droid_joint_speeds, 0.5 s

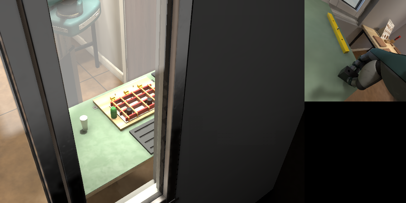R joints 85 70 118 -45 2, 113 -431 22, 2 0 -100, 6 -100 0, 19, tips 15 30 124, 24 63 125, 6 64 124. Torso joints 838. Base. Camera 1104 -1374 1257, -29 69 -66, 92 39 1

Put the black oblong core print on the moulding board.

[0.04, 0.04, 0.02, -0.09, 0.52, 0.97, 0.001, 0.011, -0.002, -0.002, -0.005, -0.001, 0.000, -0.004, 0.000, 0.000, 0.000, 0.000, 0.000]
